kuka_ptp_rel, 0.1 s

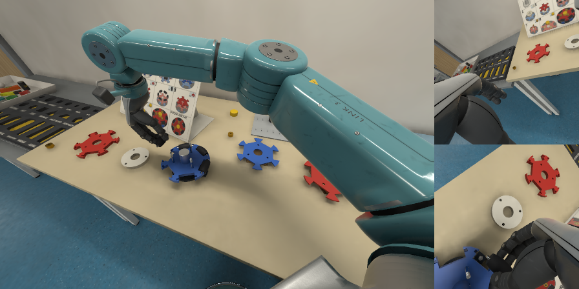R joints 118 -1 -91 60 95 -94 13, 553 0 106, -30 -48 -82, 61 57 -55, 19, tips 15 29 124, 24 64 125, 6 64 125. L joints -60 82 134 120 104 -108 26, 331 439 268, 0 0 -100, -100 0 0, 96, tips 15 12 123, 21 -106 124, 4 -106 125. Torso joints 178. Base. Head -23 44. Camera 201 -30 384, 66 -28 -70, -38 -92 0

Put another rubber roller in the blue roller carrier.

R: PTP_REL {A1 -1.01, A2 0.53, A3 -0.42, A4 1.43, A5 -0.59, A6 0.42, A7 1.01}
R: GRIP(4.7)
L: PTP_REL {A1 0.02, A2 -0.21, A3 -0.05, A4 -0.05, A5 0.06, A6 0.09, A7 -0.20}
